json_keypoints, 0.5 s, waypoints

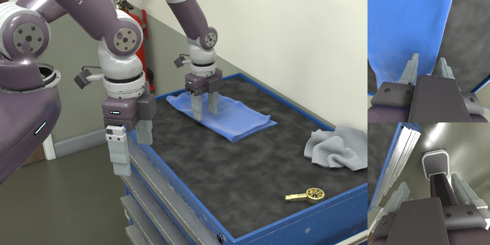R 344 64 225, 0 0 -100, 0 -100 0, 94. L 332 569 36, 0 0 -100, -59 -81 0, 44. Camera 685 -619 708, -29 82 -49, 95 30 -6
{"right": {"points": [344.7, 64.5, 345.0, 344.4, 121.2, 224.9, 344.4, 7.2, 225.1]}, "left": {"points": [331.8, 568.9, 156.4, 312.6, 542.7, 36.5, 350.4, 594.4, 36.2]}}

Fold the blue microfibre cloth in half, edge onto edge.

{"right": {"points": [344.6, 64.5, 345.0, 344.4, 121.1, 224.9, 344.4, 7.1, 225.2]}, "left": {"points": [325.3, 565.6, 150.7, 317.1, 553.6, 30.2, 338.7, 582.7, 31.3]}}
